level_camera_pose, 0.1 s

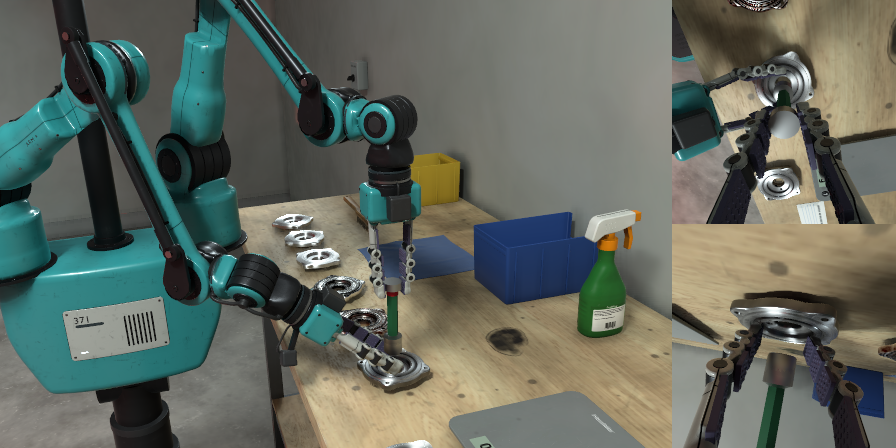R 53 539 913, 77 62 14, -18 0 98, 51. L 67 412 916, 0 100 0, 96 0 27, 28. Camera 581, -2 32 95, 100 5 0
R513635478577562514482500598051 L517603479500600500596500527028

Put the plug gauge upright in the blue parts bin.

R513637478575564514482500598049 L519587482500600500596500526000
